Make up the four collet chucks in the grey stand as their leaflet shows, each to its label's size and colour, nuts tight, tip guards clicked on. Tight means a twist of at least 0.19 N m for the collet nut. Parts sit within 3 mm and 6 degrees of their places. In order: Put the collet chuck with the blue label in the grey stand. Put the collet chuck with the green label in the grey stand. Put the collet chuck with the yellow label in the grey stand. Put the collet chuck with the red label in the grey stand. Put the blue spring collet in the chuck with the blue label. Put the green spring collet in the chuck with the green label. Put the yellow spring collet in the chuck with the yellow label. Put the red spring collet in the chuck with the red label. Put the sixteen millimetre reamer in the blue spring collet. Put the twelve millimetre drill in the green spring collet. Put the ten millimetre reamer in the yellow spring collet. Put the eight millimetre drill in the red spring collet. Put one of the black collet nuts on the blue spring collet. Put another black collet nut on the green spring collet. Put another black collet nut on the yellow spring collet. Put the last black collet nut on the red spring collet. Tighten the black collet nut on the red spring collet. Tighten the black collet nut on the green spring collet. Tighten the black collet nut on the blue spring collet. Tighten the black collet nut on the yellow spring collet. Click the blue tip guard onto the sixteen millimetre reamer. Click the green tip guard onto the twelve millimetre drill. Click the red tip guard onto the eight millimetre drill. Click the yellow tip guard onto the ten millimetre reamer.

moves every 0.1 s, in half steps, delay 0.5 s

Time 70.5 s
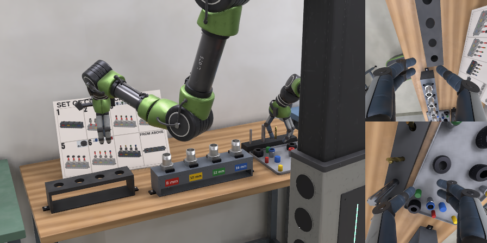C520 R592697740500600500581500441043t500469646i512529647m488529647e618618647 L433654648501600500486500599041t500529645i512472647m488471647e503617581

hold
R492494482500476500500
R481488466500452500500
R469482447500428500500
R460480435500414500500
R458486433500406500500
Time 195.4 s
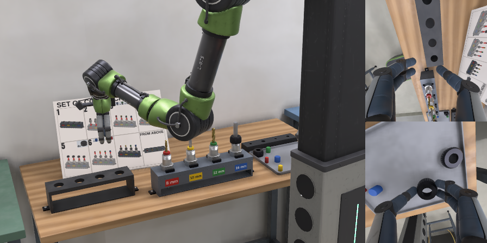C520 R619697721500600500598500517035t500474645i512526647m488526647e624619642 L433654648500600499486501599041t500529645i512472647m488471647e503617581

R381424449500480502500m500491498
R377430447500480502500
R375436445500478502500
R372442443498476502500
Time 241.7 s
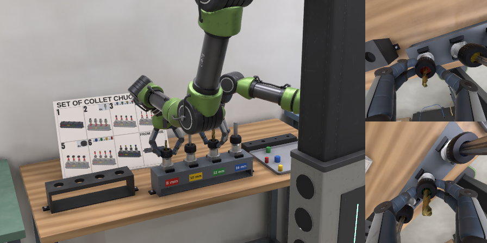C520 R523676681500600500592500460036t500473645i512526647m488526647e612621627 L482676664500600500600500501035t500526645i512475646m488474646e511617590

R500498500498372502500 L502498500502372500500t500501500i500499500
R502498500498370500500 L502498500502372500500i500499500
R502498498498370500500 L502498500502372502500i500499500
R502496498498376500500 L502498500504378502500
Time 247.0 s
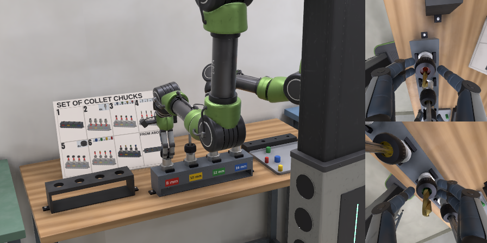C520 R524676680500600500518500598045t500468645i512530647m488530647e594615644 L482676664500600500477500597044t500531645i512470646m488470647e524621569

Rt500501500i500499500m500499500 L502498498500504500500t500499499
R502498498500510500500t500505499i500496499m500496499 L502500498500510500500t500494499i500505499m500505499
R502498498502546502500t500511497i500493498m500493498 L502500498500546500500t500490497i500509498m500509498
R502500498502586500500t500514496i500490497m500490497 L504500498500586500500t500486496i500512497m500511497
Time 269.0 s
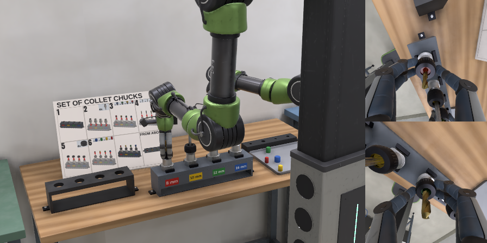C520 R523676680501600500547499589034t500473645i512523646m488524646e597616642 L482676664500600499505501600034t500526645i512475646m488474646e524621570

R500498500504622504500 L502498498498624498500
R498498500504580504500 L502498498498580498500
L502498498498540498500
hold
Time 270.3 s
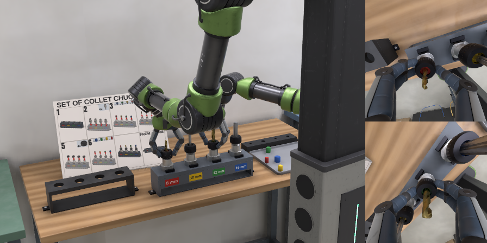C520 R523676681501600500591499459033t500474645i512524647m488525647e612621627 L482677664500600500600500500033t500525645i512475646m488474646e511617590

R500498500498372502500t500499500i500503500m500503500 L502498498502372500500m500499500
R500498500498372502500 L502498500502372500500t500501500
R500498500498372500500 L502498500502372500500t500501500i500499500
R500498498498370500500 L502498500502372502500
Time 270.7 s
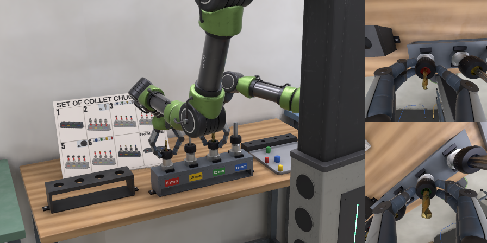C520 R524676680502600500600498491039t500471645i512526647m488527647e611621629 L482677664500600499594501534038t500528645i512473646m488472646e513618585

R502496498498378500500 L502498500504380502500m500499500
R502496498498412500500 L502496502504414502500
R502496498498450500500 L502496502504452502500t500501500
hold
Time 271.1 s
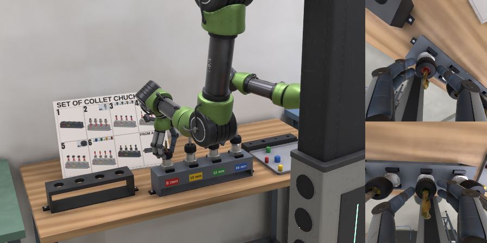C520 R524676680501600501581499559044t500469645i512530647m488530647e604619636 L482677663500600499549501587043t500530645i512470646m488470646e520621576

L502500498
L502500498
hold
Rt500504501i500494500m500495500 Lt500496500i500505500m500505500
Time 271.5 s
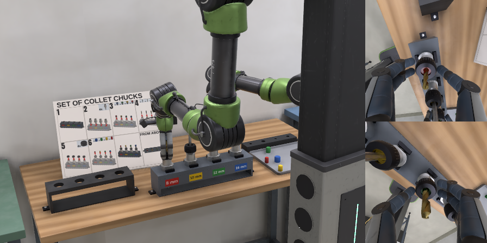C520 R524676680500600500527500596044t500469645i512530647m488531647e596616643 L482677664500600499485501599044t500531645i512470646m488470646e524621569

R500500498500502500500
Rt500505500i500494500m500494500 L502500498500502500500t500496500
R502500498500504500500t500501500i500494500m500495500 Lt500496500i500499500m500504500
R502500500i500499500m500498500 L502500498500504500500t500496500i500499500m500505500
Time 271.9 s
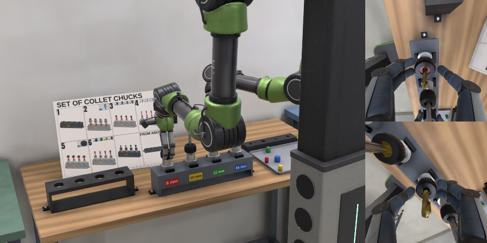C520 R524676680500600500518500598044t500469645i512530647m488531647e594615644 L482676664500600501477499597045t500532645i512470646m488469646e524621569

R502500500500504500500t500509497i500493498m500494498 Lt500501500i500501500m500501500
R502500498500520500500t500518494i500487496m500488496 L502498498500520500500t500493498i500507498m500506498
R500500498500548500500t500524491i500483494m500484495 L502498498500548500500t500485495i500514497m500512497
R502498498500574500500m500484495 L502498498500574500500t500479492i500517495m500516495
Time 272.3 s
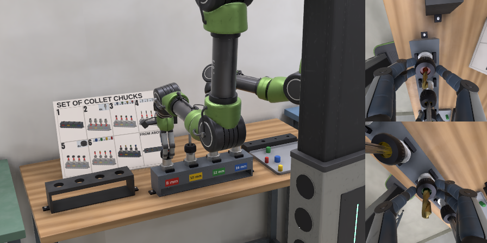C520 R523676680500600500519500598037t500472646i512526647m488526647e594615644 L482676664500600500477499597037t500528645i512473647m488473646e524621569

R502498498500590500500i500483494 L502498498500590500500t500482494i500513497m500513496
R502498498500588500500 L502498500500588500500t500481494i500513497m500514496
R502498498500576502500 L502498500502576500500t500481493i500514496
R502498500500562502500 L502498500502562500500
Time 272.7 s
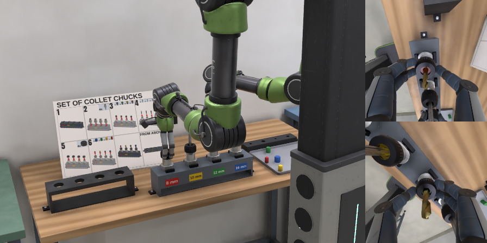C520 R523676680500600500525500597034t500473645i512524647m488524646e594615643 L482677664500600500483500599034t500526645i512474646m488475646e524621569

R502498500502554502500 L502498498500554500500t500483494i500513496m500513496
R502498498502550500500 L502498498500550500500t500486496i500510497m500511497
R502498498502548500500 L500498498500550500500t500487496m500510497
R502498498500548502500 L500498498500548498500
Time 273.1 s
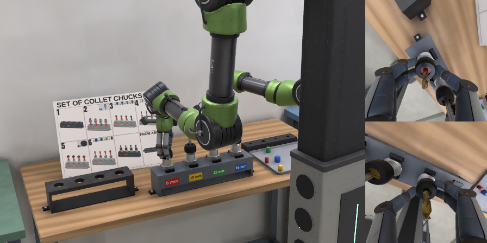C520 R523676680501600500566500575033t500474645i512524647m488524646e600618639 L482677664500600500529500596032t500525644i512475646m488476646e522621572

R502498500500548502500 L500498500500548498500
R502498498500548502500 L502498500500548500500t500485495i500511497m500512496
R502498498500548500500 L502498500500548500500t500483494i500513496m500514496
R500498498500548500500 L502498500500548500500t500481493i500515495m500515495
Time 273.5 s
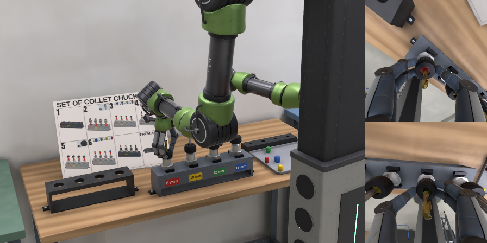C520 R523677680501600500586499551033t500474645i512524647m488524646e605619635 L482677664499600500557500582032t500525644i512475646m488476646e520621576

R500498498500548500500 L502496498500548500500i500515496
R500498498502548502500 L502496498500548500500
R502498498502548502500 L502496498500548500500
R502498498502548502500t500521493 L502496498500550500500
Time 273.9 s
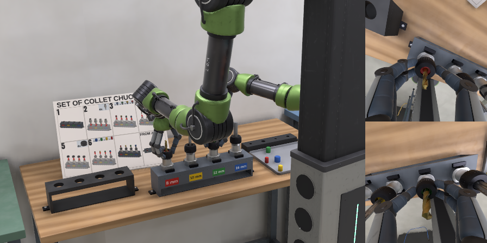C520 R523677680500600500596500527033t500474645i512524646m488524646e608620632 L482677664500600500577500564032t500525644i512475646m488476646e517620579

R502498498500548500500 L502496500500550500500
R502496498500548500500 L500498500500550500500
R502496500500548500500 L500496500500548500500
R500498500502540502500 L502496498500540500500
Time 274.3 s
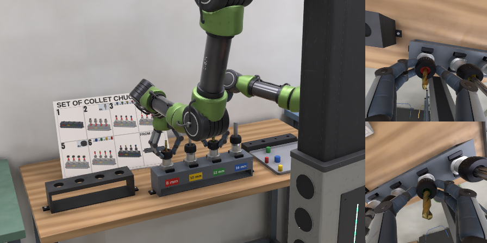C520 R523677680501600500600499500033t500474645i512524646m488525646e610621630 L482677664500600500591500541032t500525644i512475646m488476646e514619583

R500498498502526502500 L502496498500526500500
hold
hold
R500496498500502500500 L502496500500504498500
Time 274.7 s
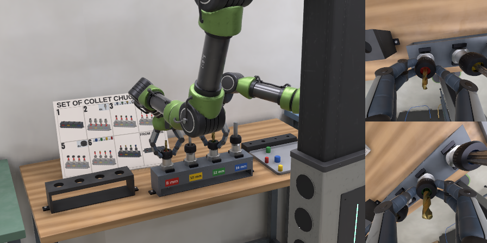C520 R523677680501600499596499473033t500474645i512524646m488525646e612621628 L482677664499600500599500515032t500525644i512475646m488476646e512618587

hold
hold
R502498498t500515495i500487496m500487496
R502498498500492500500t500505499i500495499m500495499
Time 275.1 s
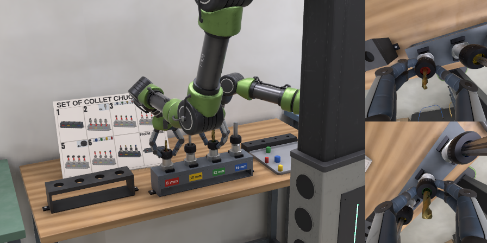C520 R523677681500600500591500460033t500474645i512524646m488525646e613621627 L482677663499600500600501502032t500525644i512475646m488476646e511617589

R502498498500456500500t500499500i500501500m500501500
R502498498500416500500t500498500i500502500m500502500
R502498498500384500500t500497500i500503500m500503500
R502498498500374502500i500503500m500504500
R500498500498404502500t500498500
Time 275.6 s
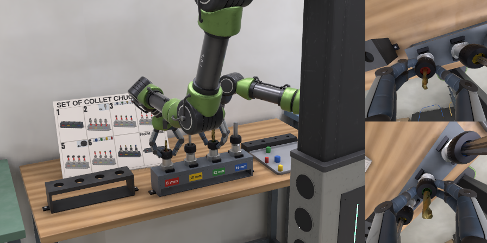C520 R523677681501600500591499459033t500474645i512524646m488525646e612621627 L482677663500600500600500501032t500525644i512475646m488476646e511617590

hold
R500498500i500502500
Rm500501500
R502498498
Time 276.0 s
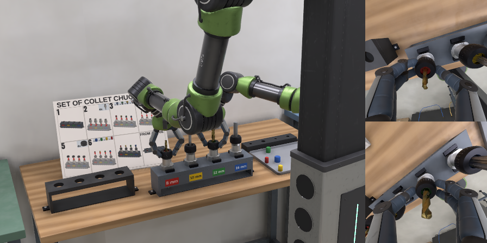C520 R524677680502600500600498494038t500471645i512527647m488527647e611621629 L482677663500600500600500501032t500525644i512475646m488476646e511617590

hold
Rt500504501i500495500m500495500
hold
R502500500500502500500t500504500i500495500m500495500
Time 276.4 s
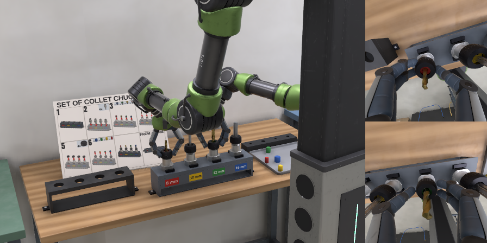C520 R523677680501600500594499535043t500469645i512529647m488530647e607620633 L482677663500600500600500501032t500525644i512475646m488476646e511617590

Rt500505500i500498500m500495500
R502498500500504500500t500501500i500499500m500499500
R502498498t500509497i500493498m500494498
R502498498502510502500t500516494i500487496m500488496
R502498498502522502500
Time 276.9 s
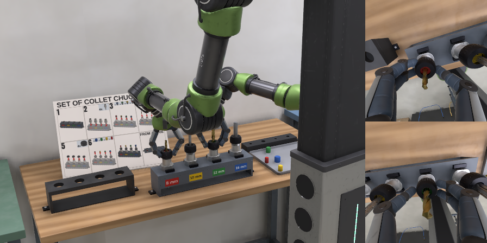C520 R523676680501600500594499535038t500472646i512527647m488527647e607620633 L482677663500600500600500501032t500525644i512475646m488476646e511617590

R502498498500536502500
R502498500500542500500t500517494i500486496m500487496
R502498500500546500500t500519494i500485496m500485496
R502498498500546500500t500520493i500484495m500484495
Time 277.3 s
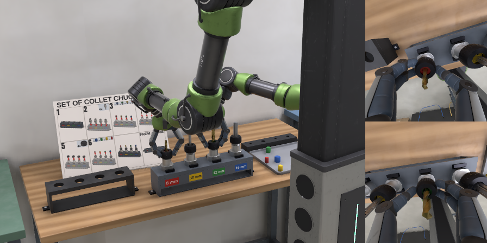C520 R523676680501600499594499534035t500473646i512526647m488525647e607620633 L482677663500600500600500501032t500525644i512475646m488476646e511617590

R502496498500546502500t500521492i500483495
R502496498500546502500
R502498498502542502500
R502498498502532500500
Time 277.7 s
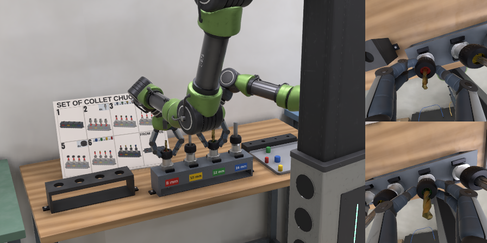C520 R523677680500600500598500519033t500475645i512525646m488525646e609620631 L482677664500600500600500501032t500525644i512475646m488476646e511617590

R502498500500490500500 L502498498500500500500
hold
hold
hold
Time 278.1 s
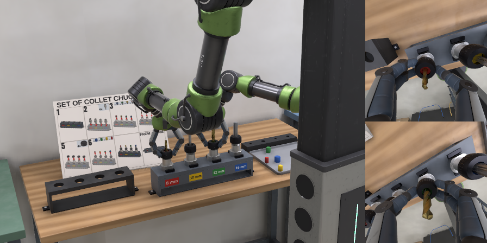C520 R523677680501600499600499494033t500475645i512525646m488525646e611621629 L482677664500600500600500501032t500525644i512475646m488476646e511617590

hold
hold
Rt500511497i500490498m500492498 Lt500490498i500509498m500509498
Rt500501500i500499500m500499500 Lt500499500i500501500m500501500
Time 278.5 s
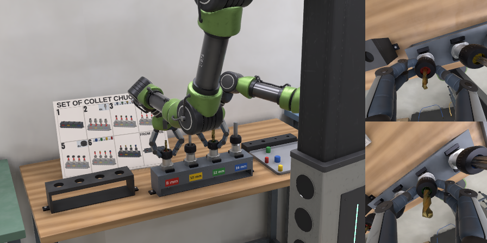C520 R523677680501600499600499490032t500475645i512526646m488524646e611621629 L482677663500600500600500502032t500525644i512475646m488476646e511617590

Rt500499500i500501500m500501500 Lt500501500i500499500m500499500
Rt500498500i500502500m500502500 Lt500502500i500497500m500497500
Rt500497500i500503500m500503500 Lt500503500i500497500m500496500
Rt500493500i500507500m500507500 Lt500507500i500492500m500492500
Rt500492500m500509500 Lt500507500
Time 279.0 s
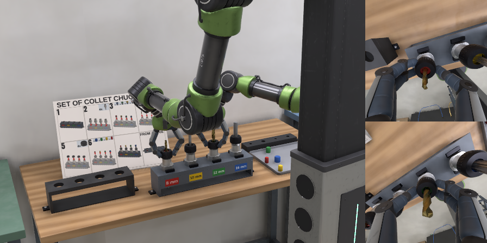C520 R523677680501600499600499493033t500475645i512526647m488524646e611621629 L482677663500600500600500502033t500525644i512475646m488476646e511617590

Rm500506500
Lt500503501
hold
R502498498
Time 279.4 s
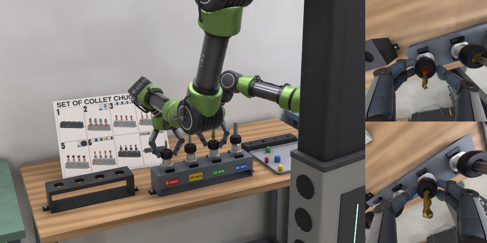C520 R523677680501600499600499493039t500472645i512529647m488528646e611621629 L482677663500600500600500501039t500528645i512472647m488472646e511617590

R502496498 L502496500
R502486498500494500500 L502486500500490500500
R502464498500480500500 L502466500500468500500
R502436500500468500500 L502442498500442500500
R502408500500458502500 L502418498500422500500
R506396500502454502500 L506406498500410500500
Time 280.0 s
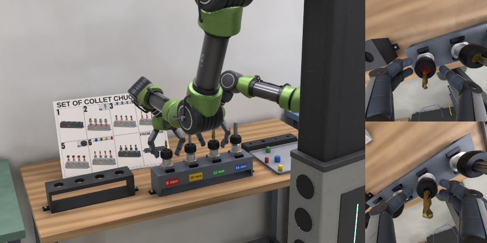C520 R523677680501600499600499493052t500465645i512535647m488534646e611621629 L482677663500600500600500501052t500535646i512466646m488466646e511617590

R512402504502452500500 L516412502500404500500
R530420511500450500500 L536428509500400500500
R559440524500450500500 L563446522500400500500
R583458536500450500500 L585462532502400500500
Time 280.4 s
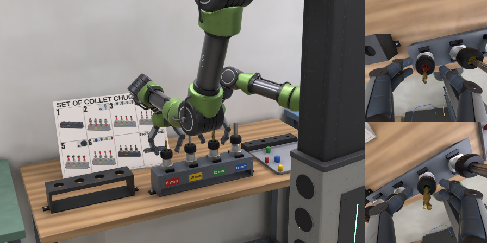C520 R523672680501600499600499501053t500465645i512535647m488534646e610621630 L482673664500600500599500515052t500535646i512466646m488466646e512617588

R599478543500452500500 L597480535502402500500
R595498540498454498500 L591498532502406500500
R573518530498456498500 L569514524502414500500
R544526517500464498500 L542522515504432500500
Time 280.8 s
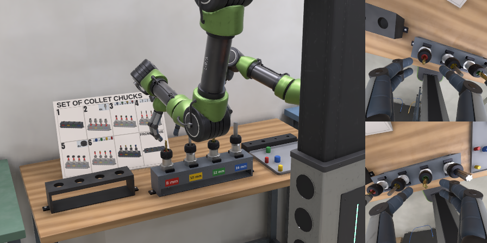C520 R525657681500600501596500527053t500465645i512535647m488534646e608620633 L484659664500600500578501562052t500535646i512466646m488466646e516619581

R520520507
L508510500
L502502498502494500500
R502500498
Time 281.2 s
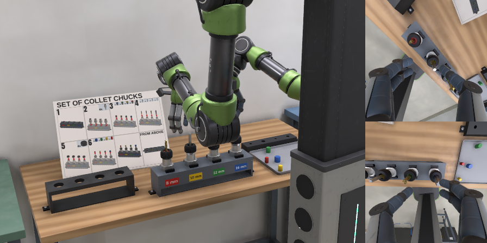C520 R538652687499600500585501552053t500465645i512535647m488534646e610620635 L498655669500600499534501594052t500535646i512466646m488466646e522621575

hold
R502502498t500503501i500497500m500497501 L502502498t500497500i500503500m500502500
R502516496500492500500t500504500i500496499m500497500 L502520502500498500500t500495499m500503500
R500534494500482500500t500502500i500497500m500498500 L502542504498496500500t500498500i500502500m500502500
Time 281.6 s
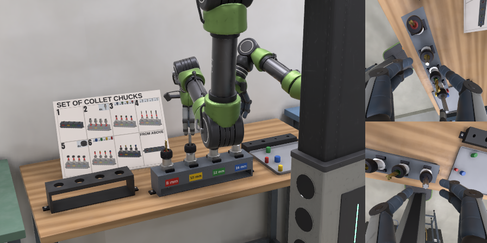C520 R544655690499600500576500565053t500465645i512535647m488534646e610620636 L503657672500600500505500600052t500535646i512466646m488466646e524621572

R500552492500468500500t500506499i500495499m500495499 L500562504498492500500t500494499i500504500m500504500
R500560494500460500500t500500501i500500501m500499500 L500574502500492500500t500501500i500501500m500501500
R500566496500454500500t500499500i500501500 L500574500500492500500t500501500
R502566498500452500500m500502500 L502568498m500499500
